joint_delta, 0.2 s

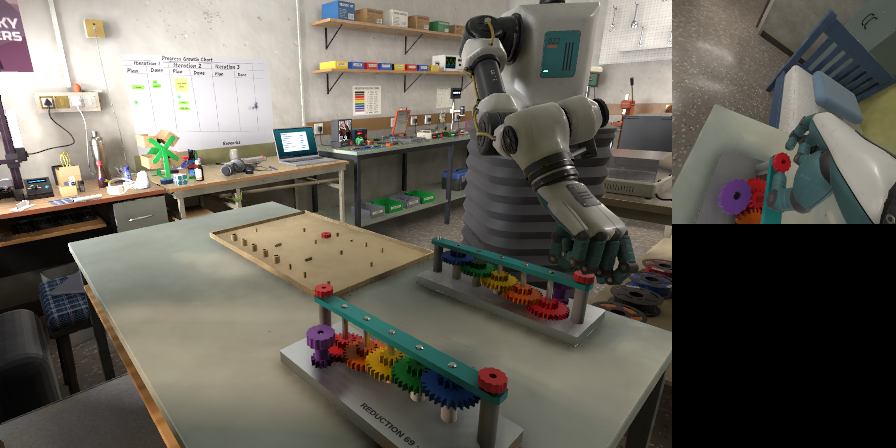R joints 44 2 61 17 -71 -28, 655 -205 908, 0 -2 -100, 90 44 -1, 19, tips 17 23 107, 17 70 108, 7 43 74, -10 40 66, -22 39 60. Torso joints 405. Base. Camera 1183 -528 1160, -95 -4 -30, -4 100 -3

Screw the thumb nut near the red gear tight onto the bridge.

R500500500500500500497t500501500i500495500m500500500r500500500l500500500
